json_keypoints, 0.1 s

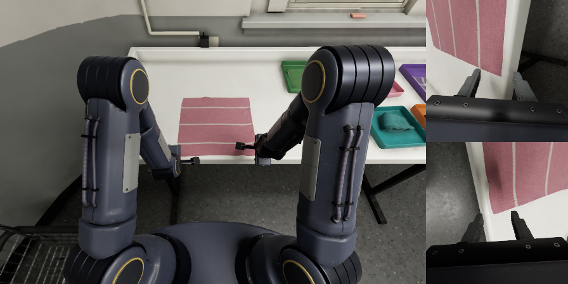R 461 -178 54, 45 -2 -89, 89 -2 45, 49. L 457 145 28, 64 -1 -77, -77 0 -64, 57. Base. Head 0 56. Camera 44 0 748, 56 0 -83, 0 -100 0
{"right": {"points": [406.6, -175.3, 160.9, 430.0, -177.0, 38.3, 491.3, -178.4, 69.3]}, "left": {"points": [380.8, 145.7, 120.7, 427.8, 145.0, 3.8, 486.9, 144.7, 52.8]}, "base": [0.0, 0.0, 0.000], "head": [0.001, 0.979]}

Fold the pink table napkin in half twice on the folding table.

{"right": {"points": [419.3, -180.4, 166.5, 430.9, -180.8, 42.2, 494.9, -181.1, 67.2]}, "left": {"points": [386.5, 145.1, 118.2, 427.2, 144.7, -1.0, 488.8, 144.9, 44.8]}, "base": [-0.2, 0.0, 0.000], "head": [0.000, 0.979]}
